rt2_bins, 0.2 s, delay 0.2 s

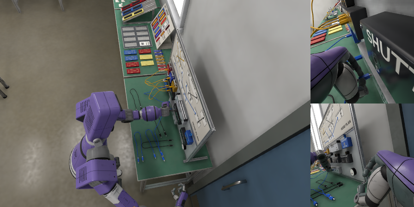R 474 -264 120, -10 86 -50, 80 37 47, 12, tips 18 28 106, 18 66 108, 6 43 74, -10 40 66. L 574 364 54, 33 2 -95, -4 -100 -3, 0, tips 17 -35 107, 19 -55 108, 7 -45 63, -10 -43 56. Base. Camera 167 -446 1576, 17 50 -85, 98 -19 8

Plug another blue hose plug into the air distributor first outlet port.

0 128 128 128 128 128 128 223 128 128 128 128 128 128 128 128 128 128 128 128 130 128 128 128 128 128 255 128 128 128 128 128 128 128 128 128 128 128 128 128 128 128
